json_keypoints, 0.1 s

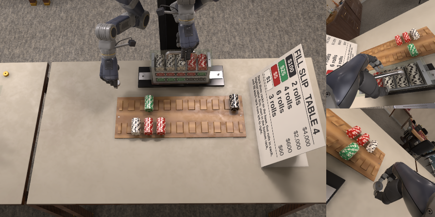R 345 -256 78, 0 0 -100, 100 1 0, 13, tips 15 27 124, 15 65 125, 7 45 63, -10 43 56, -22 42 51. L 271 28 203, -7 -15 -99, -96 -27 11, 51, tips 15 -14 124, 24 -80 125, 6 -80 126, -10 -40 66, -21 -39 59. Base. Camera 1061 -5 1303, -43 -3 -90, -1 100 -3
{"right": {"points": [344.9, -256.3, 197.7, 328.2, -256.1, 77.7, 361.7, -255.9, 77.7], "thumb": [15.1, 26.5, 123.8], "index": [14.9, 65.4, 125.2], "middle": [6.7, 44.6, 62.7], "ring": [-10.2, 42.6, 55.8], "little": [-21.8, 41.7, 50.8]}, "left": {"points": [279.6, 45.8, 321.1, 237.0, 18.0, 206.7, 305.4, 37.1, 198.9], "thumb": [15.0, -13.6, 124.4], "index": [23.9, -80.3, 125.3], "middle": [6.1, -79.8, 125.5], "ring": [-10.4, -40.1, 66.2], "little": [-21.0, -38.5, 59.1]}, "base": [0.0, 0.0, 0.000]}

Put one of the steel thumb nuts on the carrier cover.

{"right": {"points": [344.7, -255.7, 197.5, 334.7, -255.6, 77.5, 355.0, -255.5, 77.5], "thumb": [16.3, 40.5, 119.9], "index": [17.3, 51.9, 121.4], "middle": [6.7, 44.7, 62.7], "ring": [-10.6, 42.1, 56.2], "little": [-21.2, 41.0, 51.0]}, "left": {"points": [279.4, 46.1, 339.1, 236.9, 18.2, 224.7, 305.3, 37.3, 216.9], "thumb": [15.4, -14.5, 124.3], "index": [23.9, -80.4, 125.3], "middle": [6.0, -79.9, 125.7], "ring": [-10.4, -40.2, 65.9], "little": [-20.6, -38.4, 58.3]}, "base": [-0.2, 0.0, 0.000]}
